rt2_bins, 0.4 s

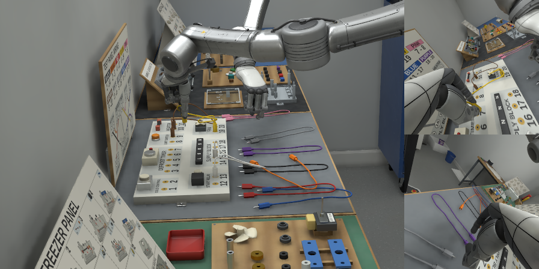R 571 -63 92, 11 5 -99, -37 93 0, 13, tips 16 30 122, 18 71 124, 6 47 80, -11 44 71. L 777 30 146, -8 -10 -99, -33 94 -7, 0, tips 17 -39 134, 17 -60 136, 7 -49 68, -11 -46 60. Base. Camera 664 1831 734, 3 -94 -34, -100 -2 -5

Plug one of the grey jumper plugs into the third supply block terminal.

0 143 122 101 106 186 133 225 128 128 128 128 128 128 128 128 128 128 128 128 158 135 88 145 117 160 255 128 127 128 128 129 128 128 128 128 128 128 128 128 128 128
